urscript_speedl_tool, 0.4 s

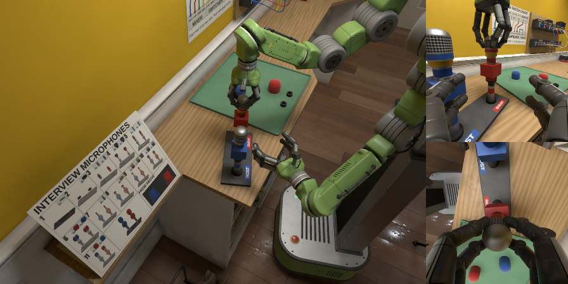R 109 717 803, 0 100 0, -99 0 17, 18, tips 19 -17 146, 18 17 146, -18 17 146, -18 -17 146. L 198 787 668, -45 0 89, 89 0 45, 97, tips 18 56 147, 18 -57 147, -18 -56 147, -18 56 147. Base. Camera 946, 0 76 65, 100 0 0

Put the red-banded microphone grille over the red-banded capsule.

speedl(in_tool([0.000, 0.002, -0.005, 0.00, 0.00, 0.01]), a=5) # right
rq_move(240) # right
set_thumb([0.003, -0.041, 0.017]) # right
set_index([-0.009, 0.064, 0.030]) # right
set_middle([-0.009, 0.059, 0.028]) # right
set_ring([-0.009, -0.064, 0.030]) # right
speedl(in_tool([0.000, 0.000, 0.000, 0.00, 0.00, 0.00]), a=5) # left
rq_move(59) # left
set_thumb([0.000, 0.000, 0.000]) # left
set_index([0.000, 0.000, 0.000]) # left
set_middle([0.000, 0.000, 0.000]) # left
set_ring([0.000, 0.000, 0.000]) # left
set_base([0.000, 0.000, 0.000])
